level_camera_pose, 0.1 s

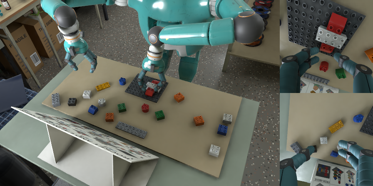R -286 625 713, 0 100 0, 99 0 -12, 54, tips 0 -36 146, 12 35 146, -12 35 146. L -15 725 672, -16 97 -19, 97 13 -20, 32, tips 0 25 145, 12 -24 147, -12 -24 146. Base. Camera 784, -6 75 66, 100 8 0
R428656428500600500599500488054t500500500i500500500m500500500 L496681418484597481597513480032t500500500i500500500m500500500 B500500500

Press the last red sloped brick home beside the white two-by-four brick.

L496680418489598486599509489020t500490497i500507498m500508498
